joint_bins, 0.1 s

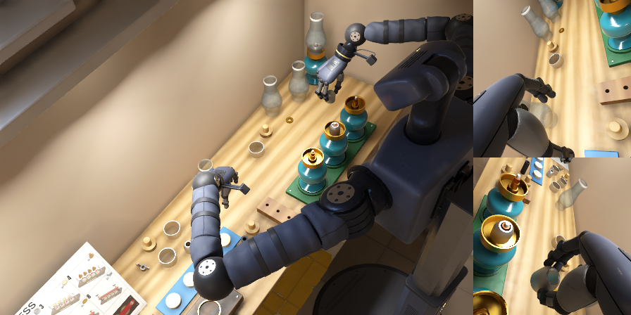R joints 75 63 -87 98 111 -56 -54, 502 -242 231, 1 0 -100, 19 98 0, 30, tips 15 24 125, 24 69 126, 6 69 125, -10 43 56, -22 42 51. L joints 67 72 -84 110 94 -43 -26, 474 265 207, -1 -1 -100, -56 83 0, 79, tips 15 0 125, 24 -93 126, 6 -94 125, -10 -40 66, -21 -39 59. Torso joints 856. Base. Camera -246 708 1479, 50 -34 -79, -68 -73 -11

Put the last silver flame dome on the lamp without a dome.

127 140 131 135 131 125 124 41 128 128 128 128 128 128 128 128 128 128 128 128 128 128 128 123 130 131 115 142 127 106 210 128 128 128 128 128 128 128 128 128 128 128 128 128 128 128 128 128 128 128
